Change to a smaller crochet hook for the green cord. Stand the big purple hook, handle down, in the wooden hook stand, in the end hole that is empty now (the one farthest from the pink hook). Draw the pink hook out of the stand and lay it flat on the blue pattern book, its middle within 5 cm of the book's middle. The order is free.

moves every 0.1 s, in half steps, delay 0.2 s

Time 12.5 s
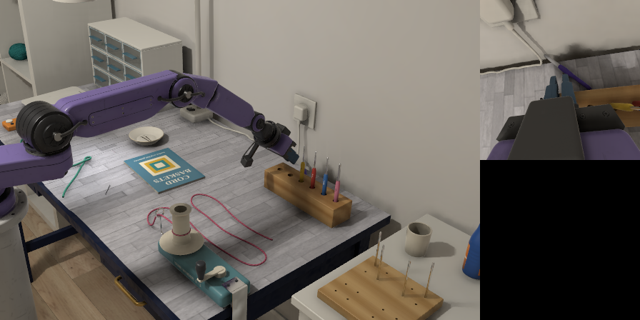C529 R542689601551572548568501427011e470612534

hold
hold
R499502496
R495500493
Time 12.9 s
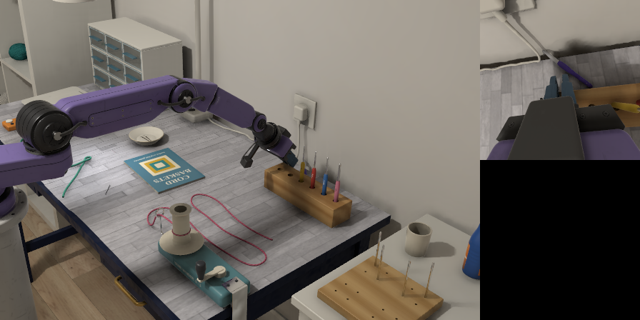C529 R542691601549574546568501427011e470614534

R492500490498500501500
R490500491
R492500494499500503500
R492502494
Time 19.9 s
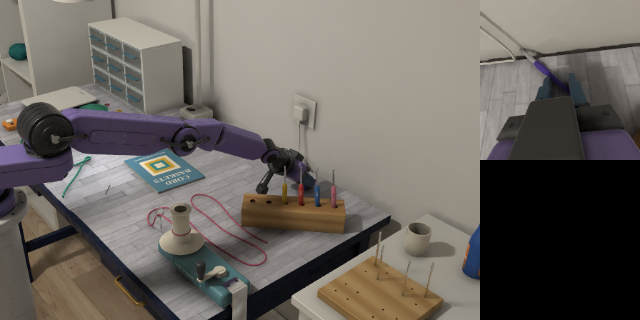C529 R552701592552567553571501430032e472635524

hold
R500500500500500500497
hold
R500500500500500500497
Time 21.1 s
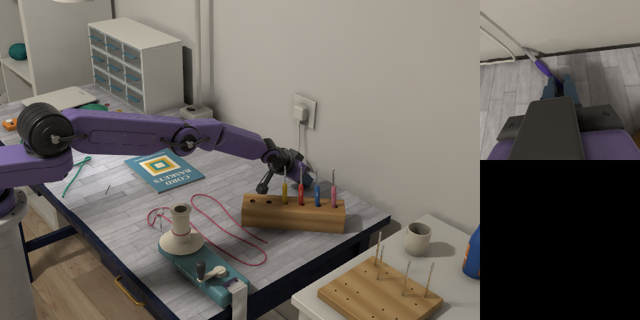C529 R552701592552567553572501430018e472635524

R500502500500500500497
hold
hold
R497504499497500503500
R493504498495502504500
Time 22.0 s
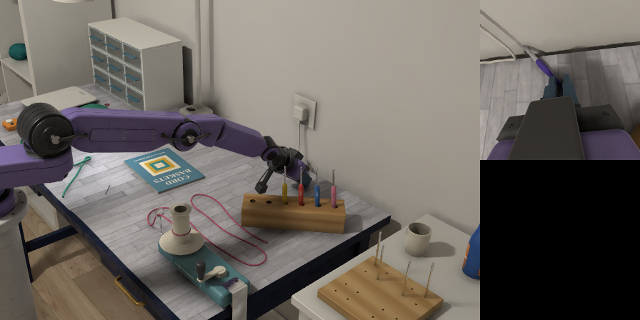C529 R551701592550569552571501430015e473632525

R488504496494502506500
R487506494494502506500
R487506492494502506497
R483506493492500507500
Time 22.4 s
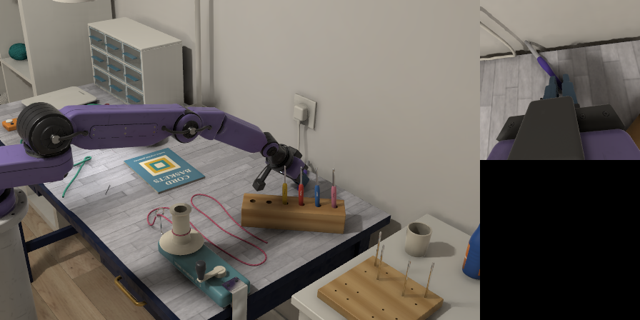C529 R549701591548573549571501429013e473627526

R477506495493500509500
R470508500491502512497
R463510503490502512500
R455512503490502512500
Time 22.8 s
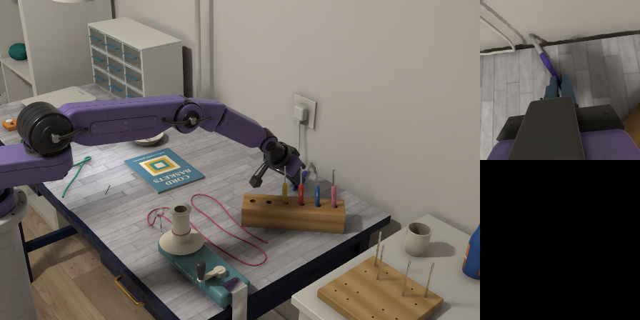C529 R546701590545577545570500429011e473622528

R452514502490502512500
R451514505490502512500
R453514504490502512500
R459512504491502510500
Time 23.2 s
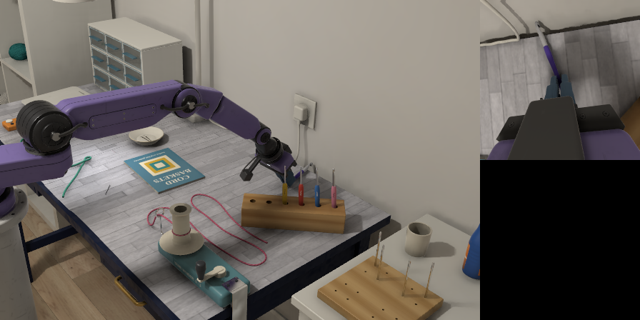C529 R539701590540583539569501428009e472615532

R475508502496502506500
hold
R496504499
hold
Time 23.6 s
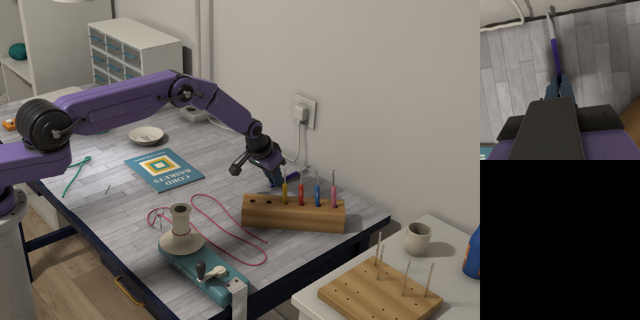C529 R532702591536587534568501426009e470612535

hold
R484504502497500503500
R470504504
R460502506496500506500
R454500508496500506500
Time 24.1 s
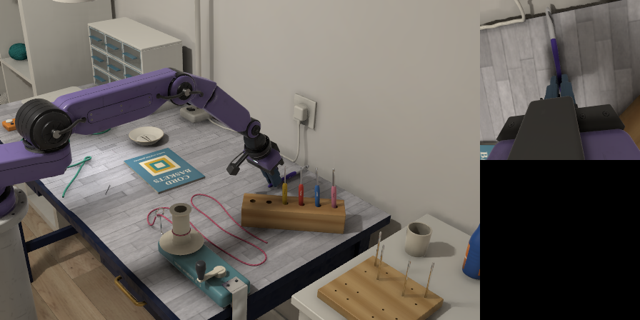C529 R529702591535588533568501426009e469611536

R450500509496500506500
R450498509496500506500
R448498508494500506500
R445498507494500506500
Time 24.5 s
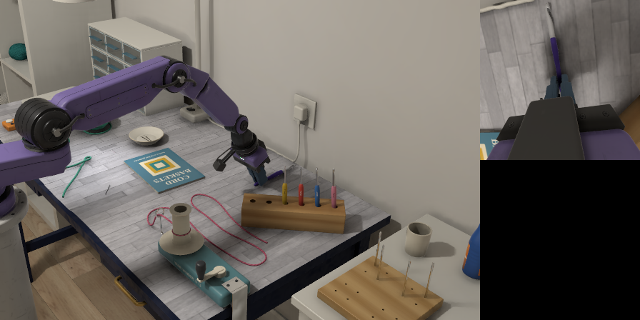C529 R519702593531590530567501426009e466605539

R444498503494500506500
R441498500494500506500
R441502496494502506500
R439504494494502508500
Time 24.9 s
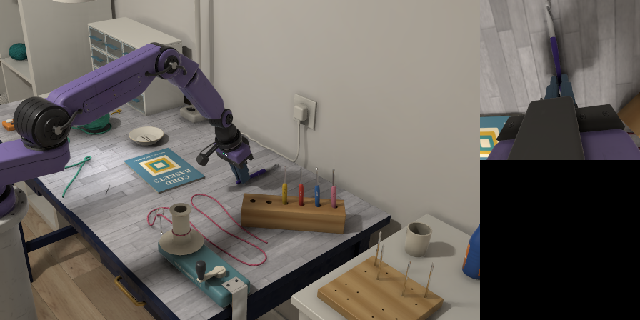C529 R507702594527593525568501426009e461599544

R438502492493502509500
R441502489493500509500
R441502485493500509500
R445504477493502509500
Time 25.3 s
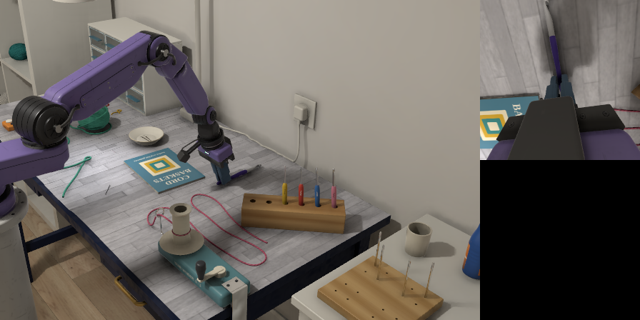C529 R493702592521596521566501425009e456594547

R448504472493502509500
R450504467493502509500
R452502466492500507500
R454502466492500507500
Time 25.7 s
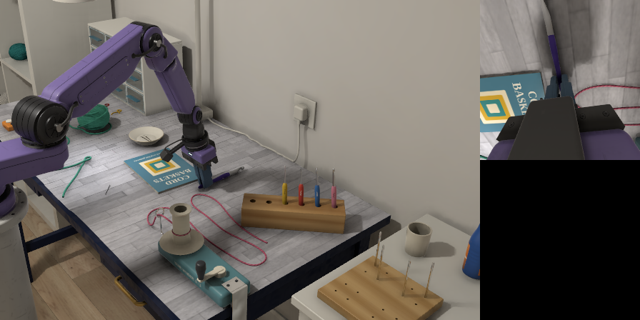C529 R481703587515598515565502424009e452590549

R456504465493502509500
R458504466493502509500
R467504472494500506500
R477504478496500506500
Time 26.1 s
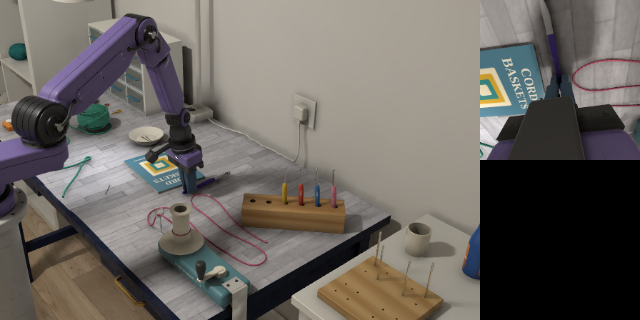C529 R471704579510599510565501424009e449585549

R488504490
R496502495
hold
hold
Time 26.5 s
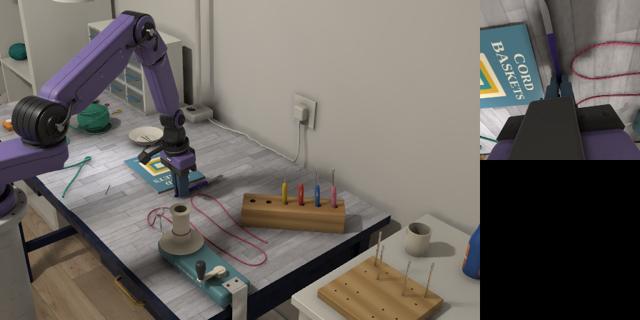C529 R467704576507599508565501424009e448584549

R492502494
R483500487
R480500486
R485502488500500500518
R491502493
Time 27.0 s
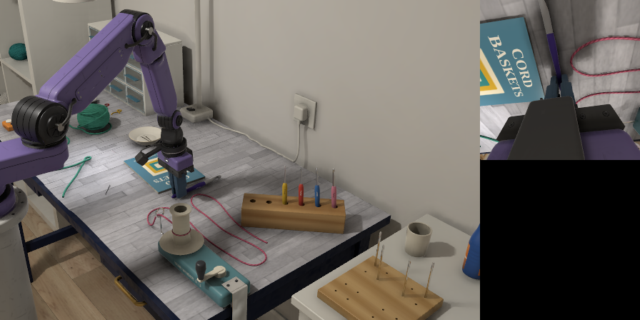C529 R465704574507600507565501424009e447583549

hold
hold
hold
hold
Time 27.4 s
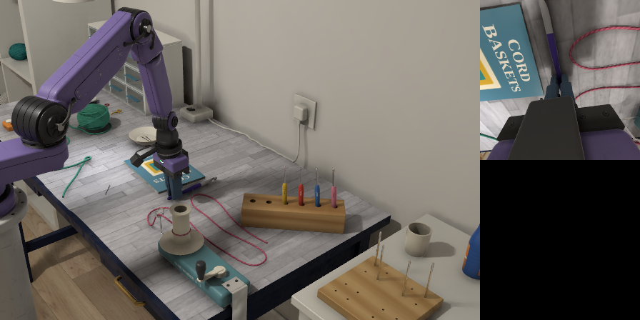C529 R463704573507600507565501424013e447582549

hold
hold
hold
hold
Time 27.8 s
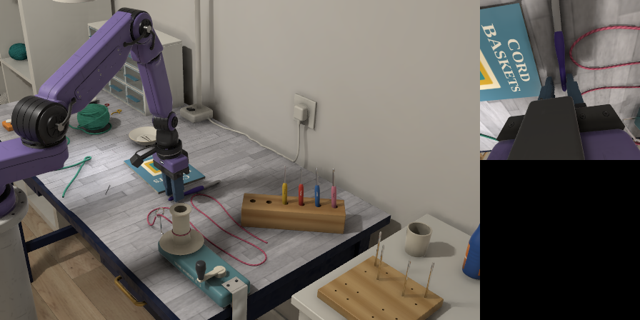C529 R463704573507600507565501424027e447582549

R500480500
R504460499
R513442489
R526434478
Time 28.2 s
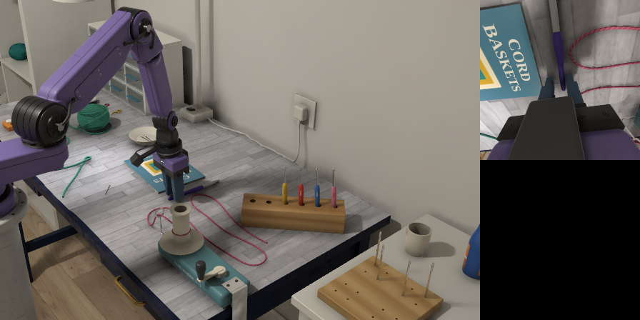C529 R463702573507600507565501424027e446581548

R550448455501500497500
R570470435503500497500
R578488428503500497500
R579496429
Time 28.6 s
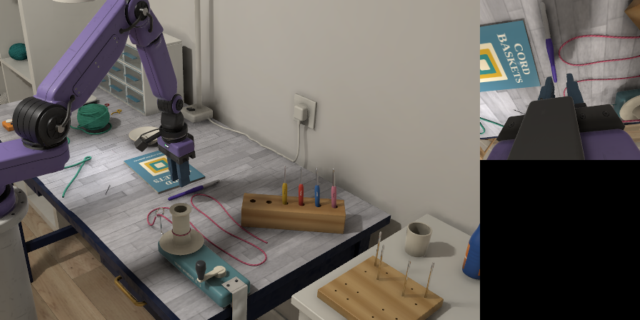C529 R469690567507599508565501424027e448571540

R579498429501500497500
R579496429502500495500
R578494432
R576494435501500497500
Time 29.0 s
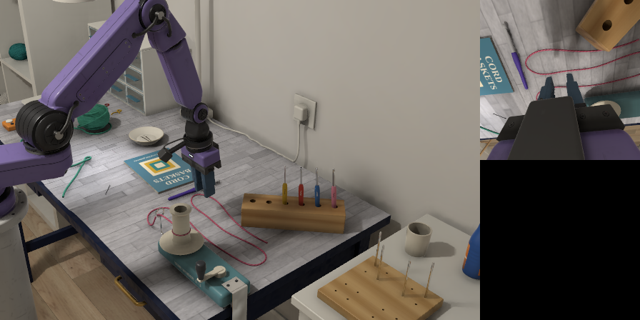C529 R486688551509599510565502424027e459569526

R575496431503500497500
R573502431503500497500
R565514445501500497500
R557524463501500497500
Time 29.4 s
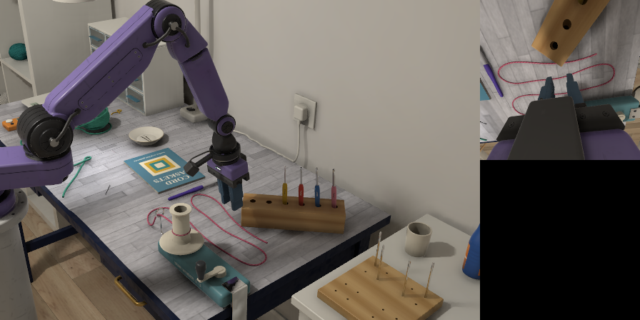C529 R503687536512599512565501424027e469570512

R541534490
R524538508
R511528524
R503512531
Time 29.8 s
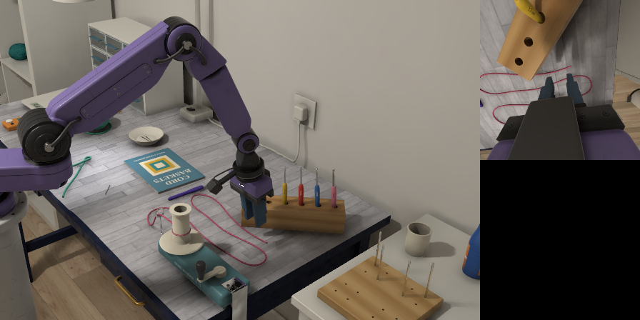C529 R516692528513598513565502424027e476577505

R498504535501500497500
R496502537503500497500
R498502543504500494500
R498502547504500494500
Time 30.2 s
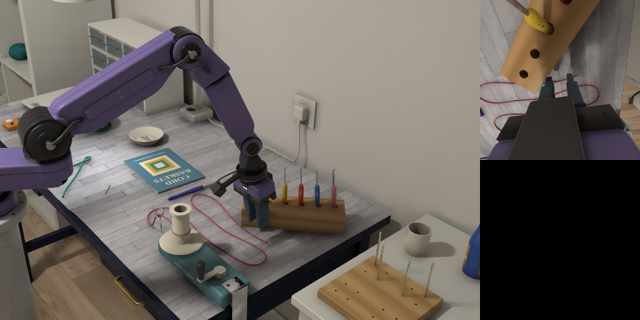C529 R517696534514598513565501424027e477581510

R498502549504500494500
R503502550506500494500
R505502549506500494500
R509502548504500494500
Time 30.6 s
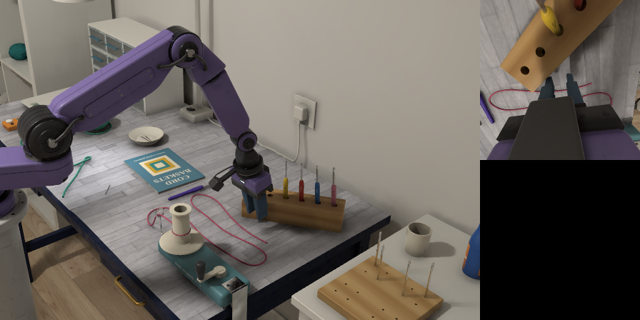C529 R517696544518597516565501424027e475583515

R511500549504500494500
R514500546506500494500
R519500546506500494500
R521500548506500494500
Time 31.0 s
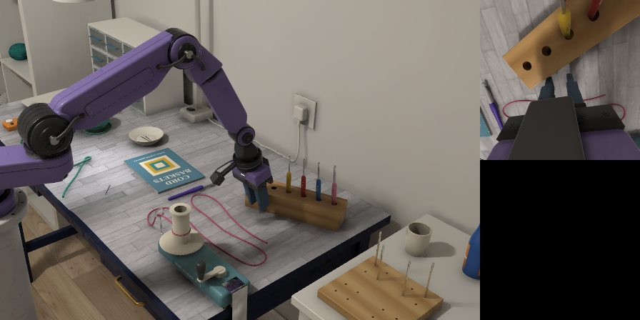C529 R518696555522596520565501424027e473585521

R520500544504500494500
R522500543504500494500
R524500543506500494500
R525500540506500494500
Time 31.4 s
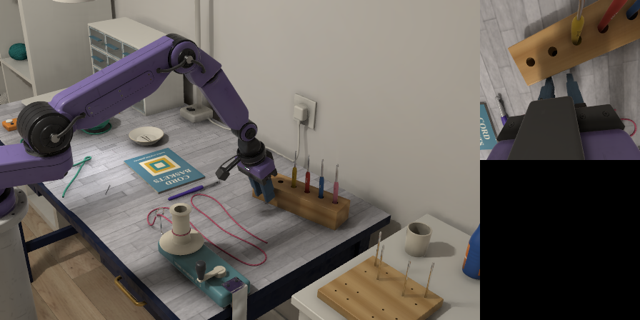C529 R523696565526593524565501424027e472590526

R523500534504500494500
R518500526503500497500
R508500512
R503500503
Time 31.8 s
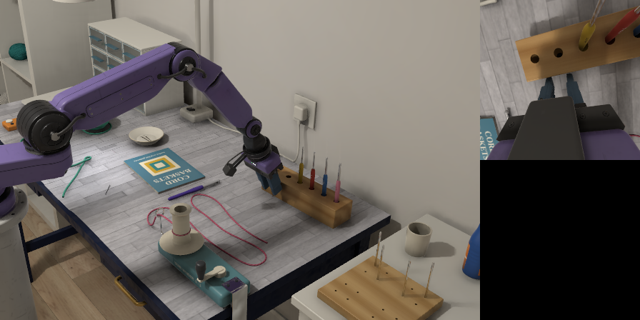C529 R528697574530591527565501424027e472595529

hold
hold
R489498498498502505500
R471496496494504513500
R452492492490506520500
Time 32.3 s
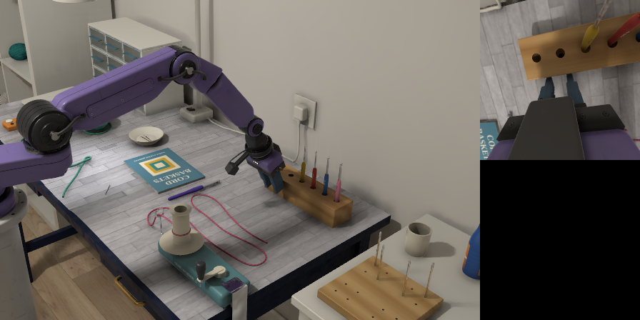C529 R529696575531591528565501424027e472597530

R439488490488508526500
R430486495487508528500
R424486502485506529500
R424486506485504529500
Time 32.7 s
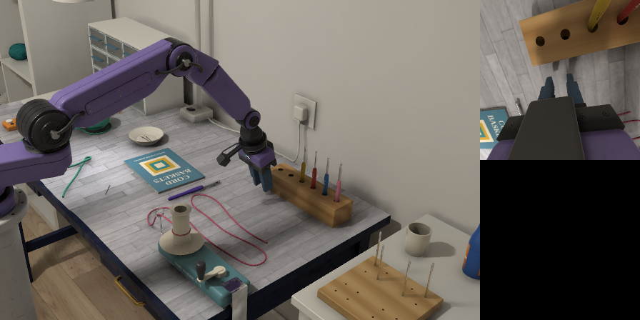C529 R520695574519596521561505421027e470592531

R424488506483502529500
R422488509481502530500
R421488511480500528500
R423492510480498526500
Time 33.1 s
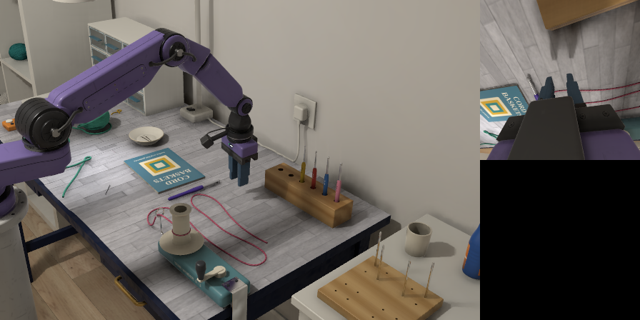C529 R503692574498600509557508418027e466589535

R424496512479496524500
R431506514478494521500
R441514515477494519500
R455516512482496515500
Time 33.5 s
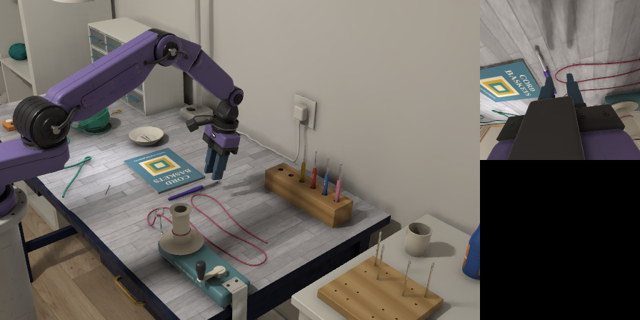C529 R485690577478597493556507418027e461592542

R469516507488496508500
R484510503493498505500
R496504501
hold
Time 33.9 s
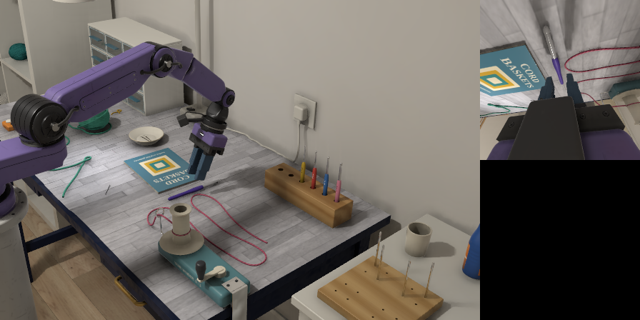C529 R474693579468592479559502419027e457601549

hold
R498516501
R497532499
R497536499
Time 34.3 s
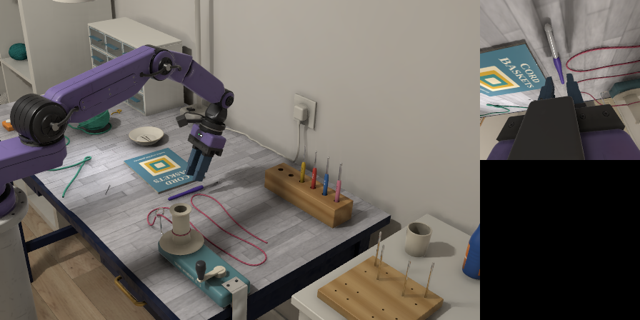C529 R474694579468592478559501419027e457602549

R500532500
R501524502
R500514500
R500506500
